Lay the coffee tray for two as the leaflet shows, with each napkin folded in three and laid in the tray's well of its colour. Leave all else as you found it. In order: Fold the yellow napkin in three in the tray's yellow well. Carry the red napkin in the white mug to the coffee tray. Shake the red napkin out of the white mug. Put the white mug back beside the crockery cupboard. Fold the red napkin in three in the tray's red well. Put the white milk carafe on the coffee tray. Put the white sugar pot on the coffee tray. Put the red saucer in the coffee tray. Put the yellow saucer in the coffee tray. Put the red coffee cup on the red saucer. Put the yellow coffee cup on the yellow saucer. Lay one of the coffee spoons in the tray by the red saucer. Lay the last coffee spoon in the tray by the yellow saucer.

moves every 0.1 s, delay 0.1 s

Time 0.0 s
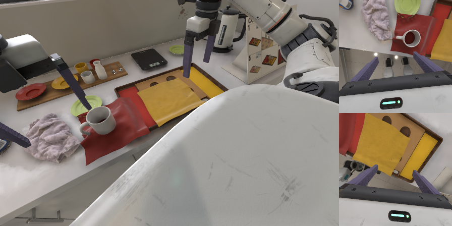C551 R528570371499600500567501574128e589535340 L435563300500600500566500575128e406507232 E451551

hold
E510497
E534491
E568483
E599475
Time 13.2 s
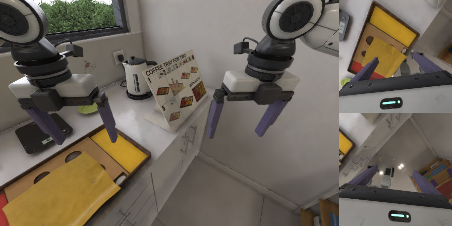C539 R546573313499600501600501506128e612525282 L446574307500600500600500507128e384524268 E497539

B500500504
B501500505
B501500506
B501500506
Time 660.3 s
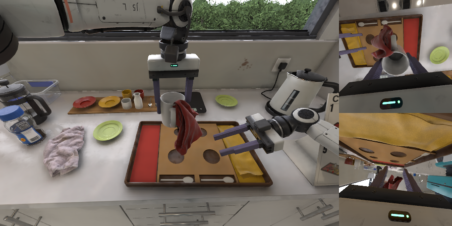C539 R544601323409542496505501400056e627572255 L504573337501600501401501488078e448504286 E497539

L499500499500486500500
L499500499500486500500
L500499499500487500500
L500499499500487500500
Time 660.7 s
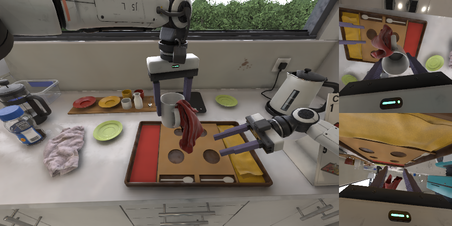C539 R544601323409542496505501400056e627572255 L504573337500600501406501467078e448503286 E497539

L499499499500487500500
L499500499500486501500
L499500499500486500500
L500499498500487500500
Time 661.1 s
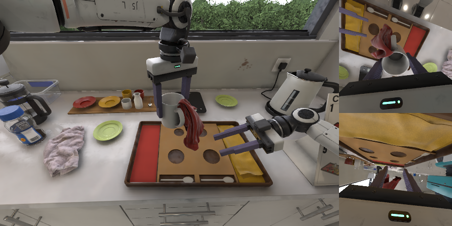C539 R544601323409542496505501400056e627572255 L504574336500600501414500448078e448502285 E497539

L499499499500487500500
L499499499500487500500
L499499499500486500500
L499499499500486500500
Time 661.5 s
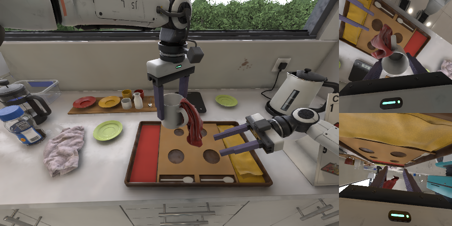C539 R544601323409542496505501400056e627572255 L503574336500600501427500432078e448500285 E497539

L500499499500487500500
L500500499500487500500
L499500498500487500500
L499499498500487500500
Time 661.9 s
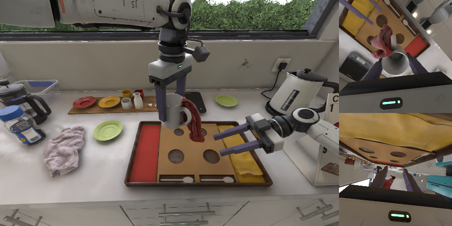C539 R544601323409542496505501400056e627572255 L503574335499600501442501418078e448499284 E497539

L499499499500486500500
L500499499500486500500
L500499499500487500500
L499499499500488500500
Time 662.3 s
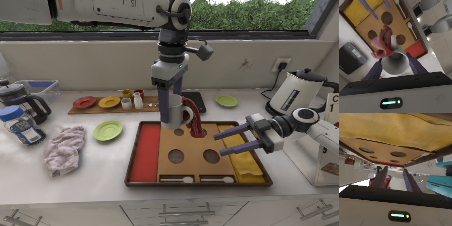C539 R544601323409542496505501400056e627572255 L503574335499600501461501408078e449498283 E497539

L499500499500488500500
L500499499500491500500e503496497
L500499499500495500500e503497497
hold
